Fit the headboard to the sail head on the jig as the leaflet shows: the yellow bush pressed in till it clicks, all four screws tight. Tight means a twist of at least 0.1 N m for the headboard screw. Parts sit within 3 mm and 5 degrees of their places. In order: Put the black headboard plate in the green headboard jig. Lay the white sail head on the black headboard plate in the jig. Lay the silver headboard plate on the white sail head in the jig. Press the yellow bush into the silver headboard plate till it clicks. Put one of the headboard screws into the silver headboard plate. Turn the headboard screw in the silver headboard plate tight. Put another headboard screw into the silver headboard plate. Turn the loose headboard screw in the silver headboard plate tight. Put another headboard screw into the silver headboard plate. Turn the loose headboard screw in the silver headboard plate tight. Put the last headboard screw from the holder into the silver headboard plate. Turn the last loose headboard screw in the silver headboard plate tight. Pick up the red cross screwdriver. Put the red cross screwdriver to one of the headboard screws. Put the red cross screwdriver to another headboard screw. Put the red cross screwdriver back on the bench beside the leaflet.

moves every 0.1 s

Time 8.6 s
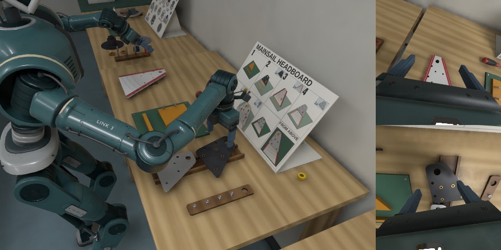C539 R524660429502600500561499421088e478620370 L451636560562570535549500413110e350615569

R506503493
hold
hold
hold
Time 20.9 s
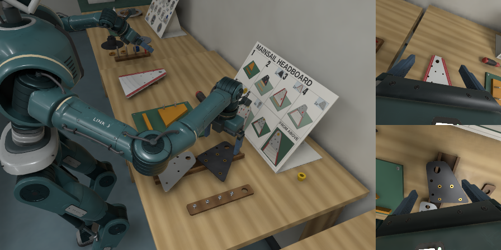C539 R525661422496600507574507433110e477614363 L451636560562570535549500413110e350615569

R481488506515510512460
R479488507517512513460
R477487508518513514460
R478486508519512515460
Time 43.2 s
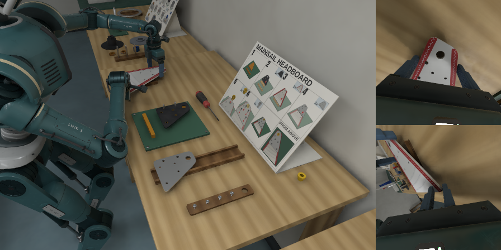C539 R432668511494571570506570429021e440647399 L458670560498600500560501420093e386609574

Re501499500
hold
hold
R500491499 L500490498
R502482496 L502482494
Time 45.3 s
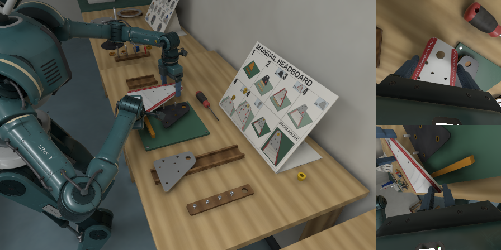C539 R454661455494571570506570429021e437634347 L480662503498600500560502420093e421616550

R513500466 L513500465
R513500467 L513499466
R512500468 L513500467
R512501470 L512501469
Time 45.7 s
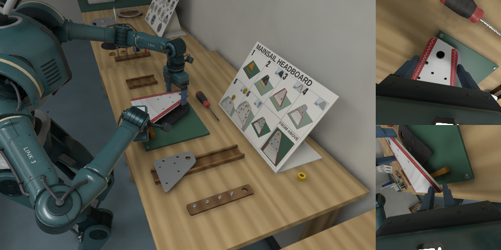C539 R460661441494571570506570429021e431627335 L486663488498600500560502420093e430616539

R510504476 L509504476
R506507485 L506506484
R503505493 L503504493
L500501498
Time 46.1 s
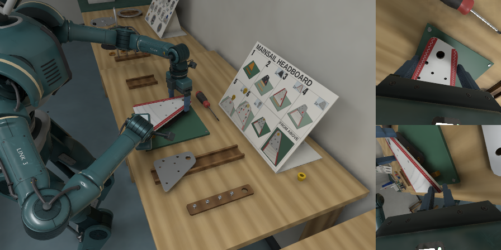C539 R462663435494571570506571429021e427625331 L489664483498600500560501420093e433616532

hold
hold
hold
R500502501501500499500 L500500500
R500504501 L500501500501500499500
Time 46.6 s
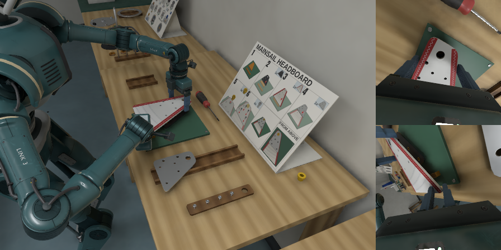C539 R462663435494571571506571430021e427625331 L489665483499600500560501420093e433616532

R500506500501500499500 L500502500
R500505501e500498499 L500503501501500499500
R500504501 L500504500
R500504500 L500504500
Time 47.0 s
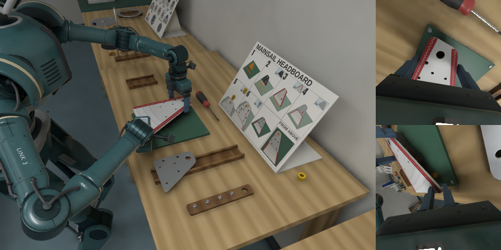C539 R462666435495570571507571430021e427625331 L489666483500600502560501420093e433617532

R500505500 L500505500
R500505500 L500505500
R500505500 L500505500
R500505500 L500505500
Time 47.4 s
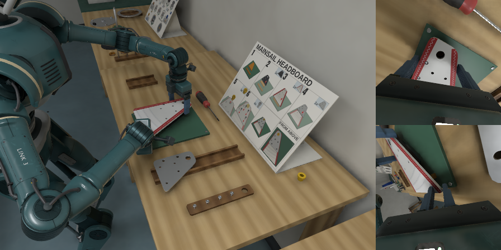C539 R462668435495570571507571430021e426625331 L489668483500600501560501420093e432618532

R500505500 L500505500
R500505500 L500505500
R500505500 L500504500
L500502500
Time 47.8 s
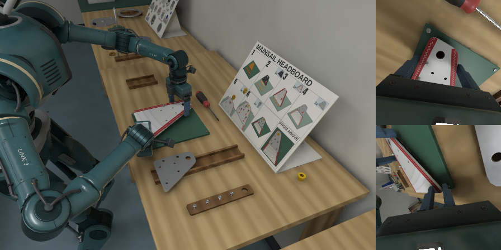C539 R462670435495570571507571430021e426626331 L489671483500600502560501420093e432618532

hold
R500500500
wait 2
R500500497 L500500500
R500500494 L500501500
R500499492 L500502500
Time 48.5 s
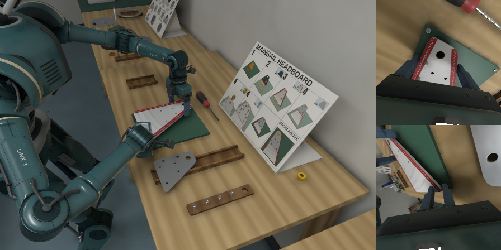C539 R462670434495570571507571430021e426626331 L489671483500600502560501420093e432619532

R500499491
R501498490
R501497491 L499501500500500500517
R500498494
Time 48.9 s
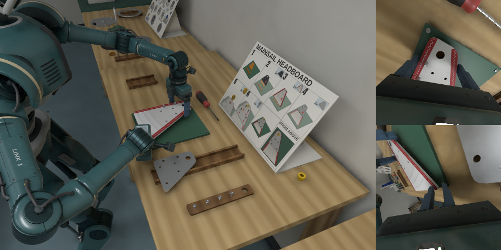C539 R463669430495570571507571430021e424624328 L489671483500600501560501420094e432619532

L500500500
hold
R500499500 L500498500
R500491500 L500491500
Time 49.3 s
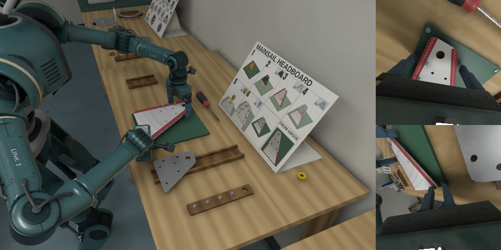C539 R462669429495570571507571430021e423623328 L489671483500600502560501420110e432619532

R500483500 L500483500
R500478499 L500477500
R500475499 L500475500
R500478500 L500478500
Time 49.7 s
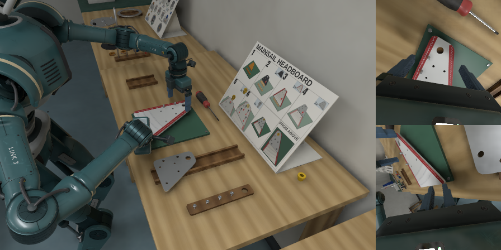C539 R463660429495570571507571430021e424620326 L489662483500600502560501420110e433615533

R500484501 L500484500
R500491500 L500491500
R500497500
hold
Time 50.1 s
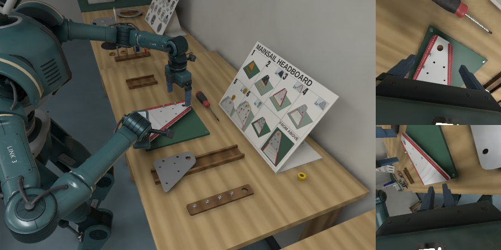C539 R462655429495570571507571430021e425619326 L489657483500600502560501420110e434613533

hold
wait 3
L501501499
hold
L500500500
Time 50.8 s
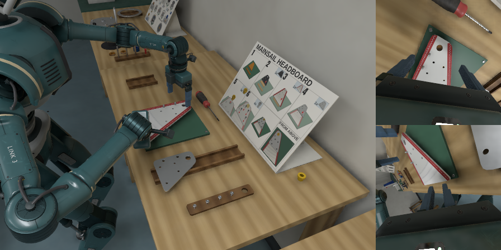C539 R463655429495570571507571430021e425619326 L489658483500600502560501420110e434613532

hold
hold
B501498497
B505492490
B510485481
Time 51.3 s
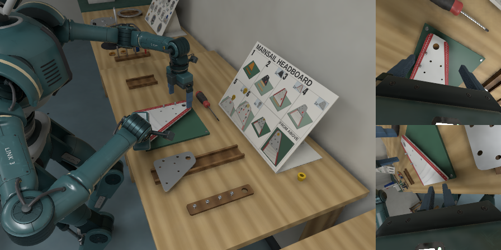C539 R464655425496570571505571430021e424619324 L491657479500600501558501419110e436613530

B514477471
R501501499 B517472464
B519469460
B520468460
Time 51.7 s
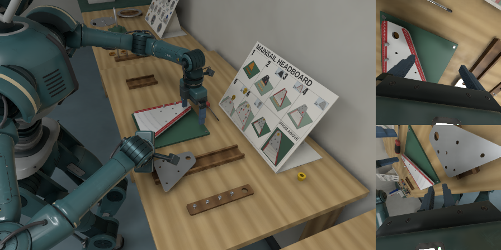C539 R471655403504570571497571430021e421619309 L504658453500600501549501413110e454613512

B519469461
B516473465
B513479472
B509486482
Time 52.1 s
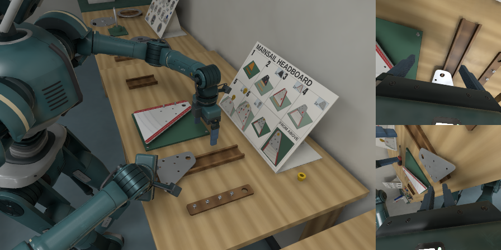C539 R475655382511570571491572431021e415619292 L513658429500600502540502408110e470613491

B504494492
hold
hold
R505504492500502500497 L492500495500498500500 B500500500
